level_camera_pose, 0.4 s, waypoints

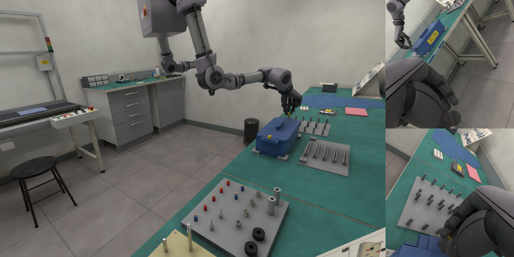R 471 307 948, 7 100 2, 83 -7 56, 2, tips 16 36 123, 21 51 124, 5 57 125, -12 43 55, -28 40 51. L 123 293 1470, 8 99 -7, -29 9 95, 8, tips 15 -35 124, 21 -58 125, 5 -58 125, -11 -40 66, -27 -38 59. Base. Camera 427, -2 36 93, 100 6 0
R618577487507600502583493556002t500500500i500500500m500500500r500500500l500500500 L531573618508599493471509595008t500500500i500500500m500500500r500500500l500500500 B500500500

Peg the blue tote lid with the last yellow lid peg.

R618578487507600501583493556000t499516494i500496498m500485492 L531573617508599493471509595008l499500500
